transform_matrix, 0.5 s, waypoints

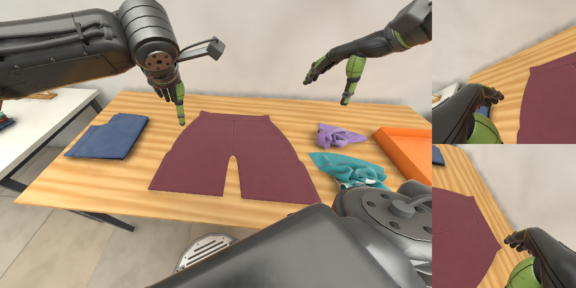R 316 -440 326, 0 -2 -100, 100 5 0, 96, tips 15 -10 123, 21 104 124, 4 106 125, -12 105 122, -28 103 103. L 453 -63 275, 0 0 -100, -100 9 0, 96, tips 15 10 123, 21 -104 124, 4 -106 125, -13 -105 122, -28 -104 103. Base. Head -22 50. Camera 92 -32 529, 60 -24 -77, -38 -93 0
right matrix: -0.052 0.999 0.004 0.316 0.998 0.052 -0.017 -0.440 -0.017 0.003 -1.000 0.326; gripper: 0.096; thumb: 0.015 -0.010 0.123; index: 0.021 0.104 0.124; middle: 0.004 0.106 0.125; ring: -0.012 0.105 0.122; little: -0.028 0.103 0.103
left matrix: -0.093 -0.996 0.000 0.453 -0.996 0.093 0.004 -0.063 -0.004 0.000 -1.000 0.275; gripper: 0.096; thumb: 0.015 0.010 0.123; index: 0.021 -0.104 0.124; middle: 0.004 -0.106 0.125; ring: -0.013 -0.105 0.122; little: -0.028 -0.104 0.103
base: 0.000 0.000 0.000
head: -0.386 0.873

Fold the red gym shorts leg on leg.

right matrix: -0.201 0.979 0.030 0.380 0.977 0.202 -0.074 -0.417 -0.078 0.014 -0.997 0.305; gripper: 0.090; thumb: 0.015 -0.005 0.124; index: 0.021 0.099 0.125; middle: 0.004 0.098 0.125; ring: -0.012 0.099 0.122; little: -0.028 0.099 0.105
left matrix: -0.336 -0.942 0.002 0.448 -0.942 0.336 0.007 -0.031 -0.007 0.000 -1.000 0.263; gripper: 0.090; thumb: 0.015 0.005 0.124; index: 0.021 -0.100 0.126; middle: 0.004 -0.100 0.125; ring: -0.012 -0.100 0.122; little: -0.028 -0.101 0.104
